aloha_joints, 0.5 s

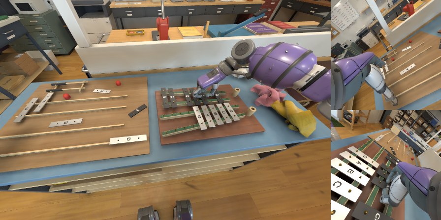R joints 98 57 -72 83 113 -74 -70, 516 -239 33, 0 0 -100, 1 100 0, 10, tips 17 29 107, 18 64 108, 7 45 63, -10 43 56. L joints 126 107 -63 119 96 -85 14, 353 444 262, 0 0 -100, -100 0 0, 96, tips 15 12 123, 21 -106 124, 4 -106 125, -13 -107 122. Torso joints 398. Base. Head -8 52. Camera 172 -11 410, 61 -9 -79, -14 -99 0
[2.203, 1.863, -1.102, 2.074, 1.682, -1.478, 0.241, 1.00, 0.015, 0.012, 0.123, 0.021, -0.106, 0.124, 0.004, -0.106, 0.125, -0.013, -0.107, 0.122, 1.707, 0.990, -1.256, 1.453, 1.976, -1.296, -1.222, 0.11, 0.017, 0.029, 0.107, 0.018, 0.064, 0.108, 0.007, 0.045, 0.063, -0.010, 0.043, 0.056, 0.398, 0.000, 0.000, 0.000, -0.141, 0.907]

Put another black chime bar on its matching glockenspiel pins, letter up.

[2.203, 1.863, -1.102, 2.074, 1.682, -1.478, 0.241, 1.00, 0.015, 0.012, 0.123, 0.021, -0.106, 0.124, 0.004, -0.106, 0.125, -0.013, -0.107, 0.122, 1.711, 0.992, -1.254, 1.457, 1.976, -1.300, -1.219, 0.13, 0.017, 0.028, 0.107, 0.018, 0.065, 0.108, 0.007, 0.045, 0.063, -0.010, 0.043, 0.056, 0.398, 0.000, 0.000, 0.000, -0.142, 0.907]
